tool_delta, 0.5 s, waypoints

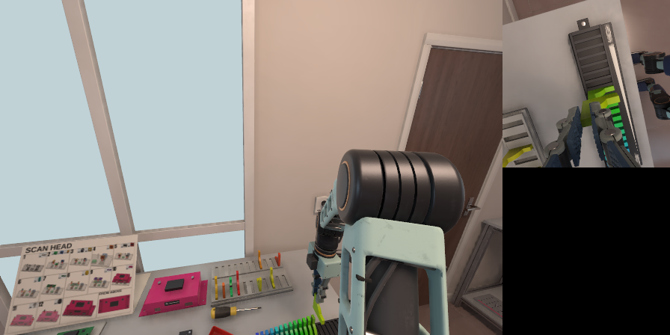R 232 583 440, -1 100 0, 18 0 -98, 13. Base. Camera 756, 0 28 96, 100 0 0

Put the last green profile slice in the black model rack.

R507507570500501500496 B500500500
